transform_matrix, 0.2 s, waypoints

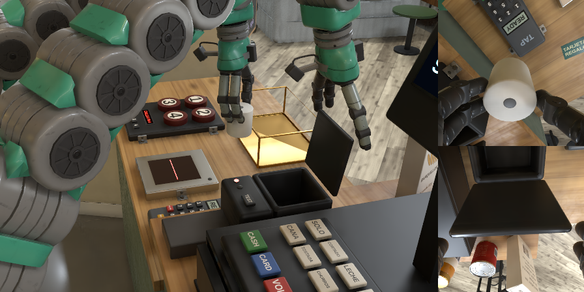R 754 -262 367, 21 -11 -97, 47 88 0, 126, tips 0 -75 145, 12 74 146, -12 74 147. L 738 -37 313, 5 -13 -99, 92 39 0, 45, tips 0 31 145, 12 -31 146, -12 -30 146. Camera 42 -686 771, 61 62 -50, 72 -69 2
right matrix: -0.857 0.469 0.215 0.754 0.455 0.883 -0.114 -0.262 -0.243 0.000 -0.970 0.367; gripper: 0.126; thumb: 0.000 -0.075 0.145; index: 0.012 0.074 0.146; middle: -0.012 0.074 0.147
left matrix: -0.389 0.920 0.052 0.738 0.911 0.392 -0.129 -0.037 -0.140 -0.002 -0.990 0.313; gripper: 0.045; thumb: 0.000 0.031 0.145; index: 0.012 -0.031 0.146; middle: -0.012 -0.030 0.146

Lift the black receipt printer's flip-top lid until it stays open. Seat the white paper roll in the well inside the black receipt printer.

right matrix: -0.857 0.469 0.215 0.744 0.455 0.883 -0.114 -0.256 -0.243 0.000 -0.970 0.377; middle: -0.012 0.073 0.147
left matrix: -0.389 0.920 0.052 0.737 0.911 0.392 -0.129 -0.037 -0.139 -0.003 -0.990 0.313; gripper: 0.030; thumb: 0.000 0.020 0.142; index: 0.012 -0.021 0.145; middle: -0.012 -0.022 0.145
